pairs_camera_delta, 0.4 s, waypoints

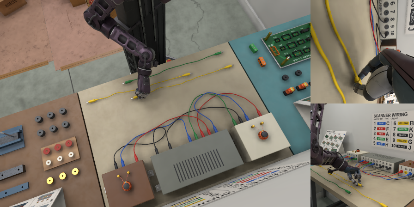R -80 -38 1038, -53 52 67, 40 85 -35, 2, tips 13 29 103, 13 50 104, 6 38 53, -8 35 48, -18 35 43. Base. Camera 965, -5 -36 -93

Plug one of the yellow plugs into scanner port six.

position x=+6 y=-4 z=-32 rotation rx=-0.2 ry=-2.9 rz=-7.3 grip=-2 thumb thumb_x=+0 thumb_y=+1 thumb_z=+0 index index_x=+0 index_y=-1 index_z=+0 middle middle_x=+0 middle_y=+0 middle_z=+3 ring ring_x=+0 ring_y=+0 ring_z=+2 little little_x=+0 little_y=+0 little_z=+1 | base forward=+0 left=+0 turn_left=+0.0
